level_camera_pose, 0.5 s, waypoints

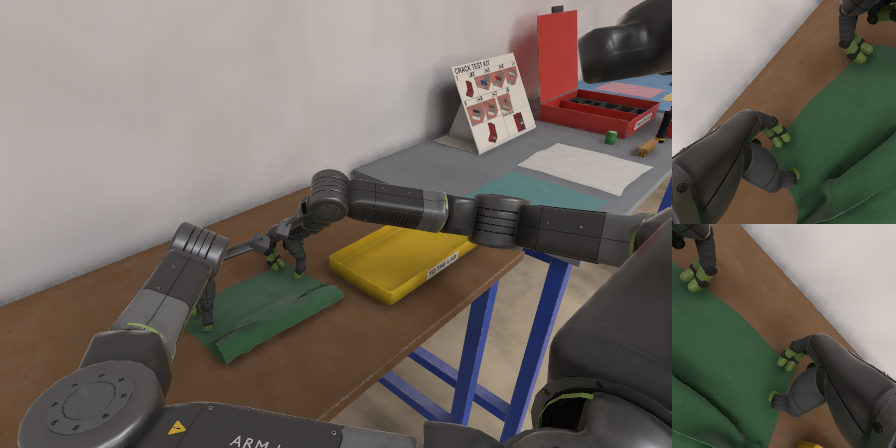R -102 538 754, 1 100 3, -79 -1 61, 40, tips 15 19 124, 24 74 125, 6 75 125, -10 40 66, -21 39 59. L -241 538 612, -2 100 -2, 54 0 -84, 41, tips 15 -18 125, 24 -74 125, 6 -74 125, -10 -40 66, -21 -39 60. Base. Camera 1353, 0 50 87, 100 0 0
R475634439501600503421499561040t500500500i500500500m500500500r500500500l500500500 L440634403498600498554500416041t500500500i500500500m500500500r500500500l500500500 B500500500

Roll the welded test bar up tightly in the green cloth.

R475636437503600502421501561025t500506500i500491500m500490500r500500499 L441636402498600497554499416023t500490500i500508500m500510500r500500499
